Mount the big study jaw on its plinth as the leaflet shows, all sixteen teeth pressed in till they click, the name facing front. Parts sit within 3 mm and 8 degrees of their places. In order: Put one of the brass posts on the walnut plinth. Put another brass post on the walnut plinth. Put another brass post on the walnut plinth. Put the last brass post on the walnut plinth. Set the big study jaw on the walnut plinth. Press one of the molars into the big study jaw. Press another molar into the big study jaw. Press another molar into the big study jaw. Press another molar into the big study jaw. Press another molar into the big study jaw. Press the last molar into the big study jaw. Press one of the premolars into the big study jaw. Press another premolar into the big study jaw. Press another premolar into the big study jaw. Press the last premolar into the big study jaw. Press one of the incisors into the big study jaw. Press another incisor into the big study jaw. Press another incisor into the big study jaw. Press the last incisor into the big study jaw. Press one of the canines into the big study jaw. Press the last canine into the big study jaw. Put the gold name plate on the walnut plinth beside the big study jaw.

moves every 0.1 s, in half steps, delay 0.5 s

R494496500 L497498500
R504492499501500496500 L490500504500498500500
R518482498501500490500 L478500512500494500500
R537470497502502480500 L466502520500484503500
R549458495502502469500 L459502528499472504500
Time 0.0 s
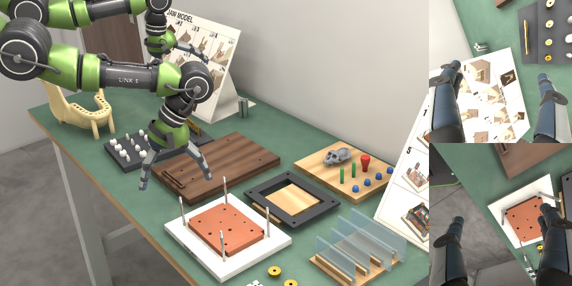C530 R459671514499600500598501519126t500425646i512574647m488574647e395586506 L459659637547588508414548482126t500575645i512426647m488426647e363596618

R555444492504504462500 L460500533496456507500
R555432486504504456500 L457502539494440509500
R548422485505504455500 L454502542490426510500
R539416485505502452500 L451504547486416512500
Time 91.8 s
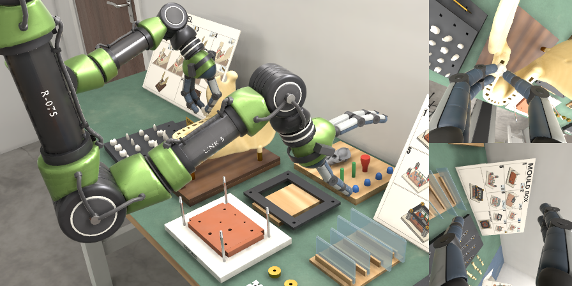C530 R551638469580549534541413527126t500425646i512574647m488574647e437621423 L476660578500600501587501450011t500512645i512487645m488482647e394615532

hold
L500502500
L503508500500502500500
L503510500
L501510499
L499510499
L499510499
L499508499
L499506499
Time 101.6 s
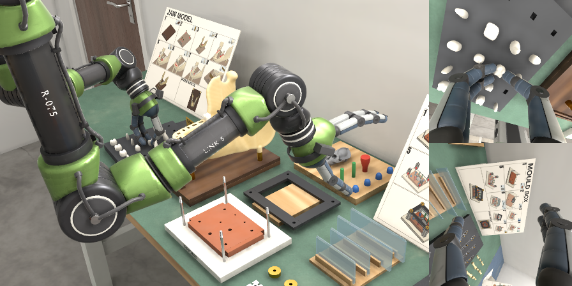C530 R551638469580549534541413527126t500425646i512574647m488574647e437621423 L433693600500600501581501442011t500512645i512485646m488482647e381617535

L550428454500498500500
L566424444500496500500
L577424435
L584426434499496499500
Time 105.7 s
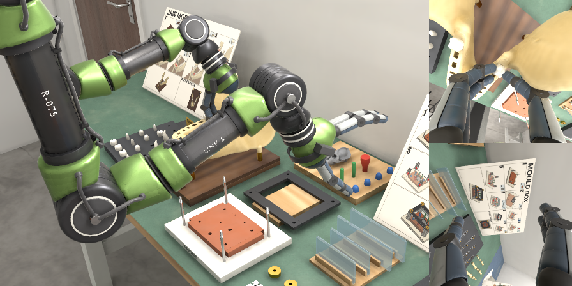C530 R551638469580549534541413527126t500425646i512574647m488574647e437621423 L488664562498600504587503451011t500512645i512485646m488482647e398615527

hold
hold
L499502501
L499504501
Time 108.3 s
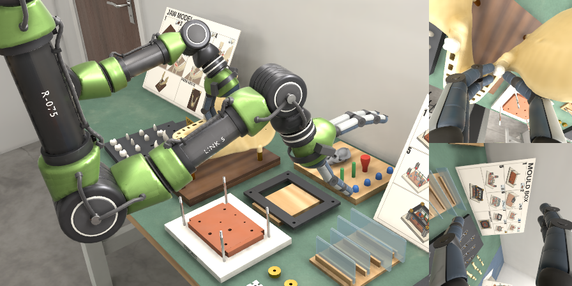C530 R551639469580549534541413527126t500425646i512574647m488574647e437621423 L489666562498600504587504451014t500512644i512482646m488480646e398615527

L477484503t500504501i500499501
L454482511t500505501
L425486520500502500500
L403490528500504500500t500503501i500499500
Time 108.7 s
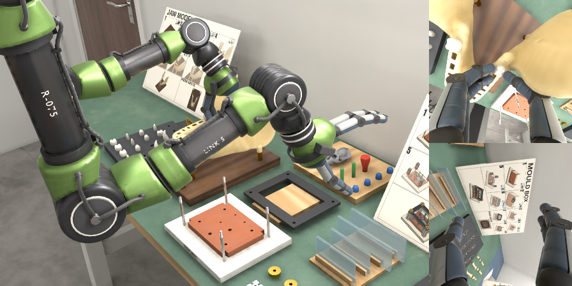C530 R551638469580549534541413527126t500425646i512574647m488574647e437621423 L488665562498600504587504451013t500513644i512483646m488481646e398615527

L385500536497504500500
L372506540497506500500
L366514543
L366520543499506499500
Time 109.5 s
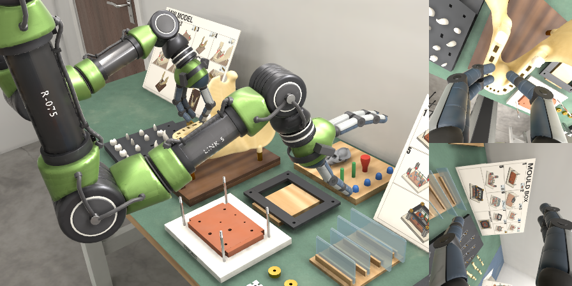C530 R551638469580549534541413527126t500425646i512574647m488574647e437621423 L468661568499600503586503449019t500518646i512483646m488482646e385619524

L379550547499506501500
L390550544499506501500
L404550538
L420548531
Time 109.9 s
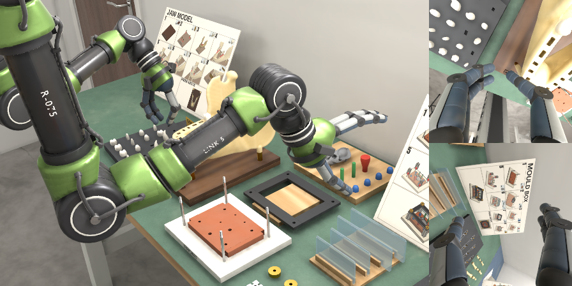C530 R551638469580549534541413527126t500425646i512574647m488574647e437621423 L443666577500600503584501446019t500518646i512482646m488482646e374620518

L437546522500502500500
L454542516
L470538510
L486530506
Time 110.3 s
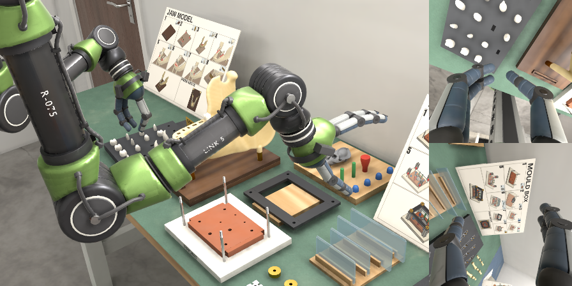C530 R551638469580549534541413527126t500425646i512574647m488574647e437621423 L424674584501600501582500443019t500518646i512482646m488482646e371621517

L494520500
L497510500
L499504499
hold
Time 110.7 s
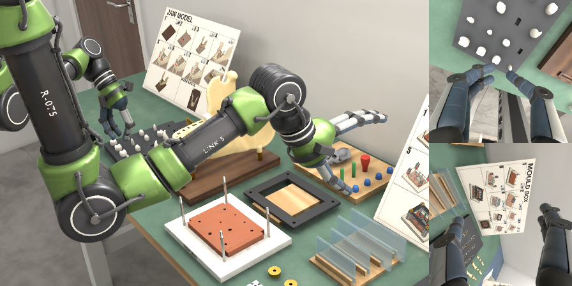C530 R551638469580549534541413527126t500425646i512574647m488574647e437621423 L414681588501600501581500442019t500518646i512482646m488482646e371621517

hold
hold
hold
hold
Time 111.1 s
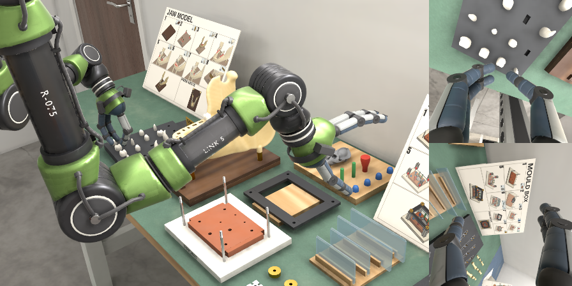C530 R551638469580549534541413527126t500425646i512574647m488574647e437621423 L413685589501600501581500442019t500518646i512482646m488482646e371621518

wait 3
L499512499
L500526500
L500536500
L500538500
L499532499
L500524500
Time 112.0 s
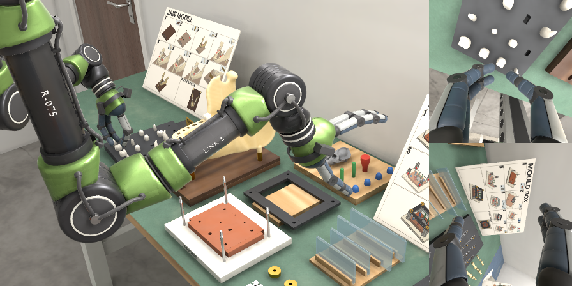C530 R551638469580549534541413527126t500425646i512574647m488574647e437621423 L413685589500600501581500442019t500518646i512482646m488482646e371621518

L499514499
hold
hold
hold
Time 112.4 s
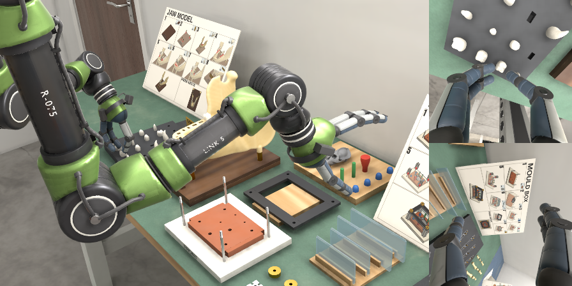C530 R551638469580549534541413527126t500425646i512574647m488574647e437621423 L413692589500600501581500442019t500518646i512482646m488482646e371621519

Lt500496501i500504501
Lt500493499i500508497
Lt500492498i500508497
Lt500491497i500508497
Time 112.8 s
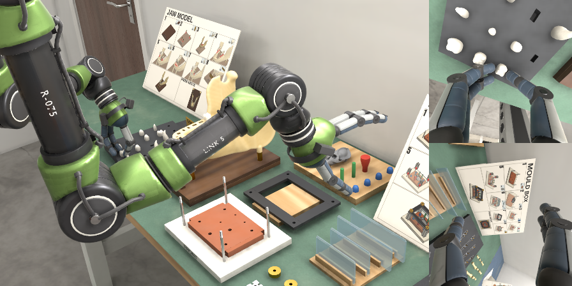C530 R551638469580549534541413527126t500425646i512574647m488574647e437621423 L413694589500600501581500442019t500518646i512482646m488482646e371620519

Lt500490496i500508497
Lt500490496
Lt500490496
hold
Lt500492497
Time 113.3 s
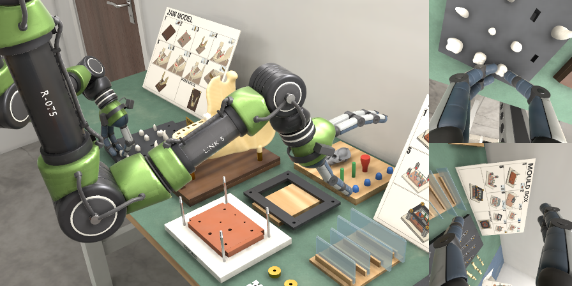C530 R551638469580549534541413527126t500425646i512574647m488574647e437621423 L413694589500600501581500442012t500514645i512486645m488482646e371620519

Li500510496
hold
hold
hold
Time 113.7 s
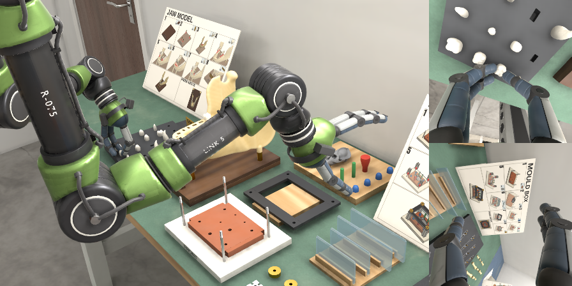C530 R551638469580549534541413527126t500425646i512574647m488574647e437621423 L413694589501600501581500442010t500511644i512485646m488482646e371620519

L499496499
L499492499
L499486499
L500478497
L503468497
L508458494
L525442491
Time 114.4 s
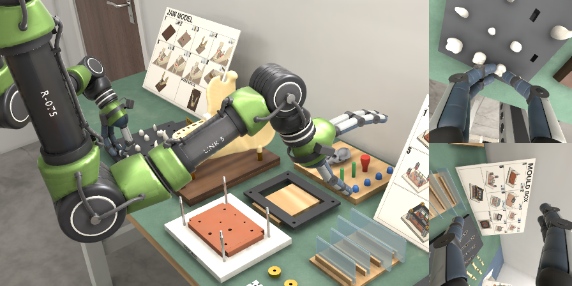C530 R551638469580549534541413527126t500425646i512574647m488574647e437621423 L413694589501600501581500442010t500511644i512485646m488482646e371621519

L545430485500498500500
L569420480
L586416477500496500500
L597414474500494500500
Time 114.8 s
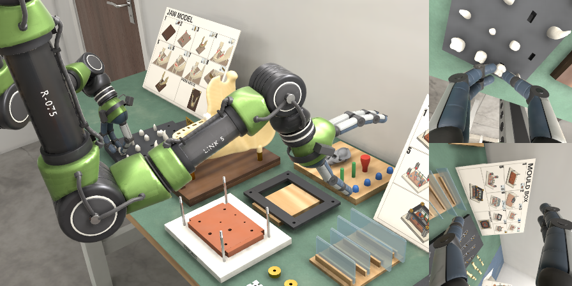C530 R551638469580549534541413527126t500425646i512574647m488574647e437621423 L413691589501600501581500442010t500511644i512485646m488482646e371621518

L603416474500494500500
L607420473499494499500
L610426473499494499500
L614434471499494499500
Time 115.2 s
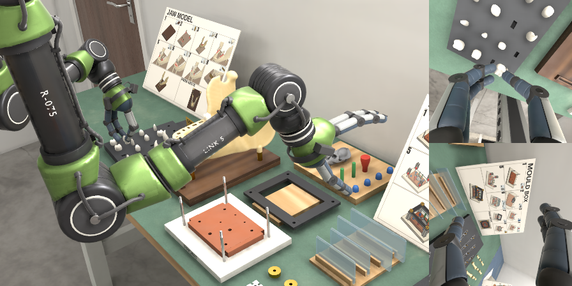C530 R551638469580549534541413527126t500425646i512574647m488574647e437621423 L421678587500600501582501442010t500511644i512485646m488482646e372621518

L614444468499494499500
L611458468
L604472473500496497500
L592488477501496499500
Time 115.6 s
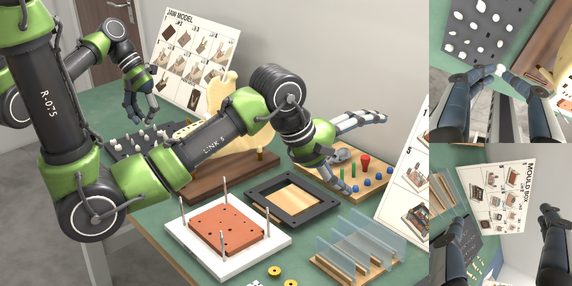C530 R551638469580549534541413527126t500425646i512574647m488574647e437621423 L439665583500600501584501445010t500511644i512485646m488482646e377620522

L575502483
L552514486
L532522492
L515524495
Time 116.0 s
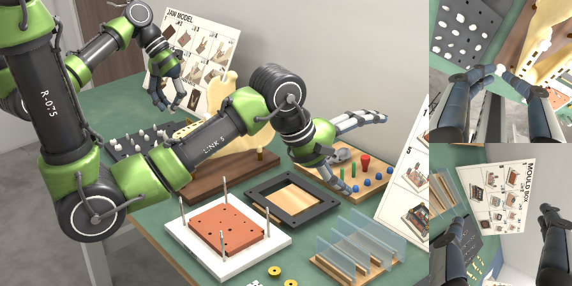C530 R551638469580549534541413527126t500425646i512574647m488574647e437621423 L456657579499600501585501448010t500511644i512485646m488482646e383619526

L504520499
L500512500
hold
L499502499
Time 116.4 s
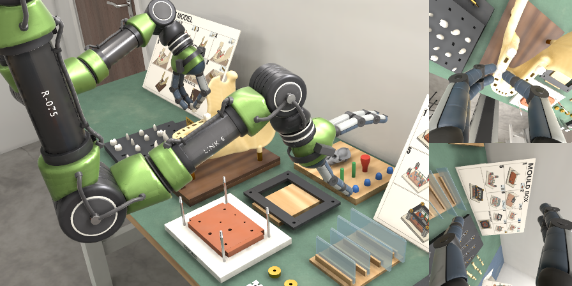C530 R551639469580549534541413527126t500425646i512574647m488574647e437621423 L470656576499600501586501449010t500511644i512485646m488482646e390617529

hold
hold
hold
hold
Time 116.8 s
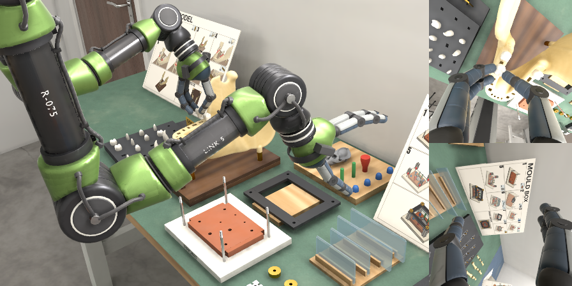C530 R551638469580549534541413527126t500425646i512574647m488574647e437621423 L472660575500600501586501449010t500511644i512485646m488482646e391616530

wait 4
L500500497507496504500
L500500494511494508500
L501504493513494510500
L500508492511496508500
L499510496
L497510497
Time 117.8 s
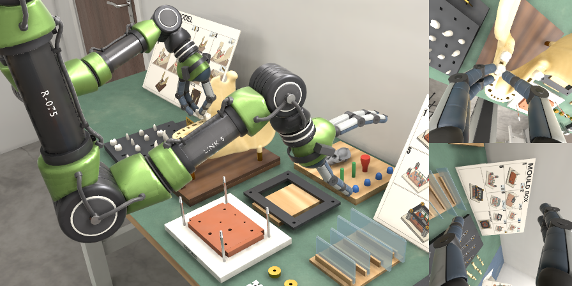C530 R551638469580549534541413527126t500425646i512574647m488574647e437621423 L472660575500600501586501449010t500511644i512485646m488482646e391616529

L499510499
L497508500
L497508500
L497508500
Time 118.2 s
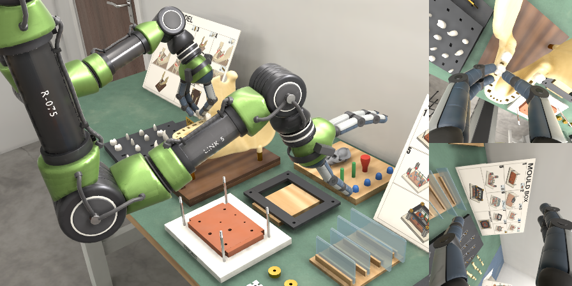C530 R551638469580549534541413527126t500425646i512574647m488574647e437621423 L472661575495600508587508452010t500511644i512485646m488482646e391617528

L499508499
hold
L499504499
hold
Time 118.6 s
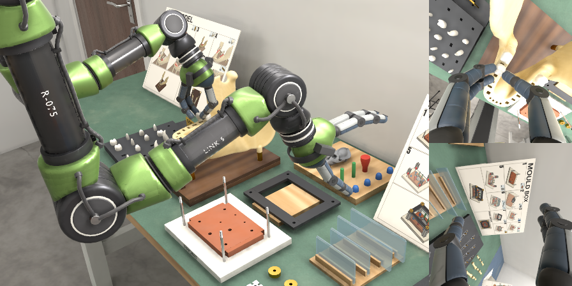C530 R551638469580549534541413527126t500425646i512574647m488574647e437621423 L472663575494599509587510452010t500511644i512485646m488482646e391617528

hold
hold
L499502499
L499504499
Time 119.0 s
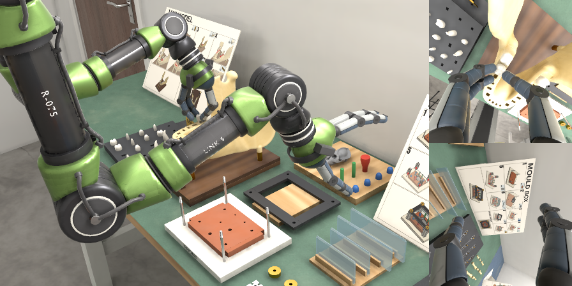C530 R551638469580549534541413527126t500425646i512574647m488574647e437621423 L472664575494599509587510453010t500511644i512485646m488482646e391617528

L499508499
L499508499
L499510499
L497510500
hold
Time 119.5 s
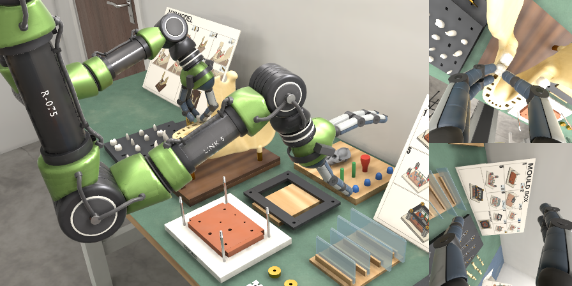C530 R551638469580549534541413527126t500425646i512574647m488574647e437621423 L472665575494599509587510452010t500511644i512485646m488482646e391617527

hold
hold
L497504500t500497499i500506498
L496500499t500501500i500501500
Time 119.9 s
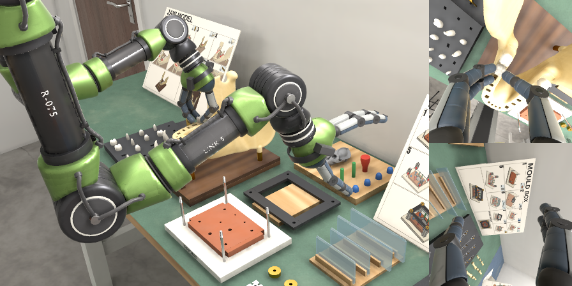C530 R551638469580549534541413527126t500425646i512574647m488574647e437621423 L472666575494599509587510452010t500510644i512484646m488482646e391617527

L496498499t500502500i500499500m500498500
L496496499t500502500i500498500
Lm500501500
L497494500
hold
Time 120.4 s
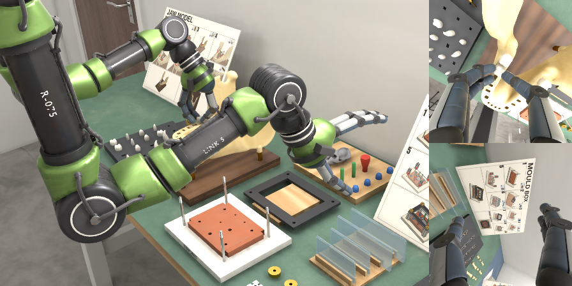C530 R551639469580549534541413527126t500425646i512574647m488574647e437621423 L473666575494599509587510452010t500510644i512484646m488482646e391617527

L499492499i500502500
L499486499
L497478500
L493472504t500504500
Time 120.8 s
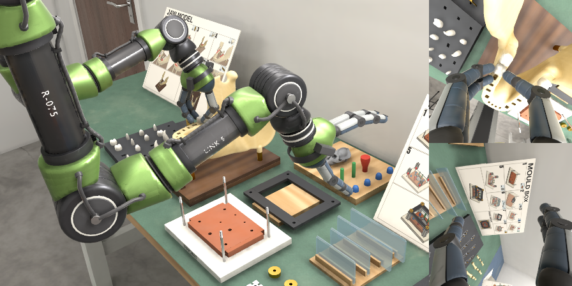C530 R551639469580549534541413527126t500425646i512574647m488574647e437621423 L472666575494599509587510452013t500512644i512482646m488482646e391617527

L486470512t500505501m500499500
L471472527499502499500t500505501i500499500
L453478546499504499500t500503501
L436494569497506497500t500502501i500499501
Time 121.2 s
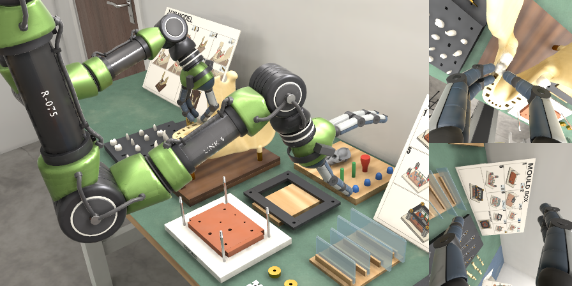C530 R551638469580549534541413527126t500425646i512574647m488574647e437621423 L472664575494599509587510452012t500513644i512483646m488483646e391617527

L425512583494508497500
L421530590494508497500
L422542592494508497500
L425554589494508497500
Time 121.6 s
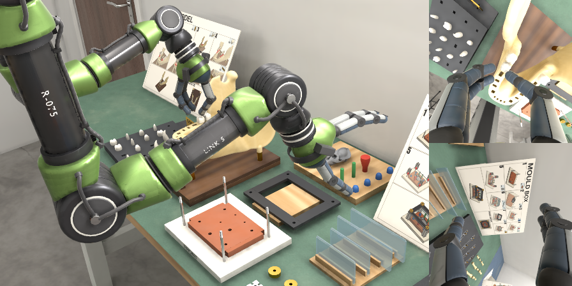C530 R551639469580549534541413527126t500425646i512574647m488574647e437621423 L468659579495599509587509452018t500517645i512483646m488482646e390617529

L429560585494510497500
L432564576496508496500
L437560568496508496500
L444556555497506497500
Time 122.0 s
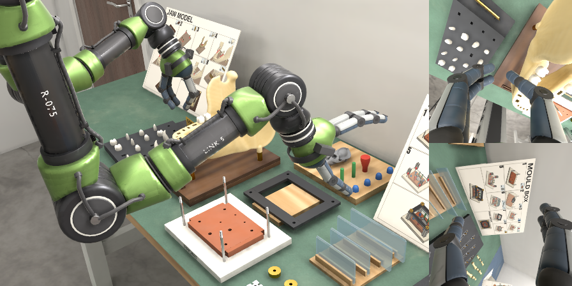C530 R551638469580549534541413527126t500425646i512574647m488574647e437621423 L456663593497600506585506448019t500519646i512482647m488482646e387616534

L456550546499504499500
L468546533
L478540523500502500500
L486532512
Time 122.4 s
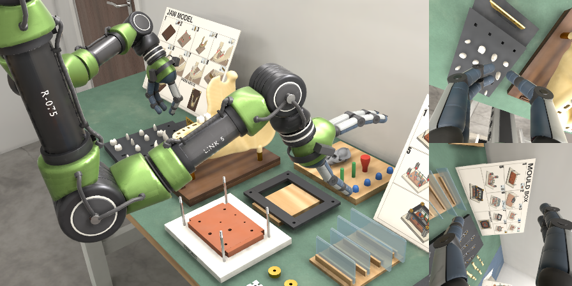C530 R551638469580549534541413527126t500425646i512574647m488574647e437621423 L445674606499600502582502443019t500519646i512482647m488482646e386614541

L493522504
L497512500
hold
hold
